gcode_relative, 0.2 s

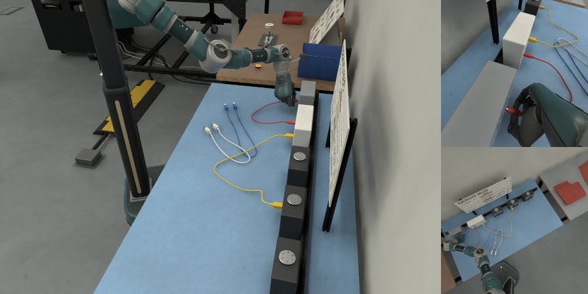R 661 -213 31, 48 9 -87, -46 -82 -34, 0, tips 16 35 106, 19 56 108, 7 45 63, -10 44 56, -22 42 51. Base. Camera 118 -1442 845, 13 77 -63, 98 -19 -3

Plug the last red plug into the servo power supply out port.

G91 G1 X4.2 Y-1.5 Z1.0
M100 (index) 1.1 -1.1 -1.0
